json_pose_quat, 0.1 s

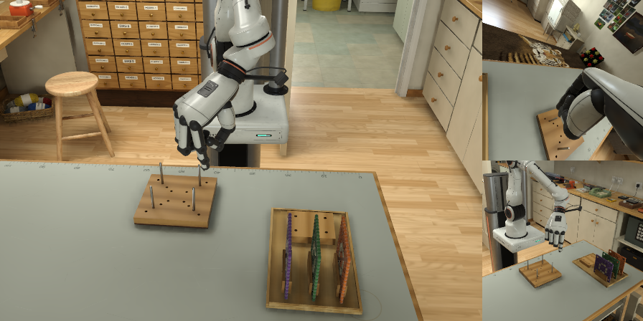R 592 -45 179, 7 -6 -100, 65 -75 9, 0, tips 30 63 114, 25 68 177, 9 62 106, -14 57 94, -31 55 85. Base. Camera 1461 37 772, -83 0 -56, 0 100 1
{"arm": {"position": [0.592, -0.045, 0.179], "rotation": [0.042, 0.935, 0.351, 0.021], "gripper": 0.000, "thumb": [0.030, 0.063, 0.114], "index": [0.025, 0.068, 0.177], "middle": [0.009, 0.062, 0.106], "ring": [-0.014, 0.057, 0.094], "little": [-0.031, 0.055, 0.085]}, "base": [0.000, 0.000, 0.000]}

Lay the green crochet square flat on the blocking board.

{"arm": {"position": [0.599, -0.035, 0.190], "rotation": [0.008, 0.922, 0.388, 0.004], "middle": [0.009, 0.061, 0.105], "little": [-0.032, 0.055, 0.085]}}
